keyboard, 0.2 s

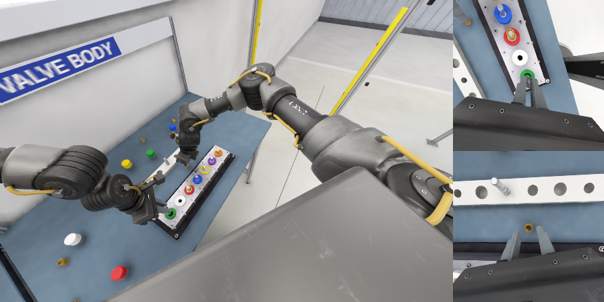R -190 607 393, -26 96 9, 34 0 94, 33. L -217 532 156, 25 96 12, 43 0 -90, 10. Base. Camera 657, 0 80 60, 100 0 0

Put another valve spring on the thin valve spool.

R> a3 f14 w1 L> d2 f10 x10
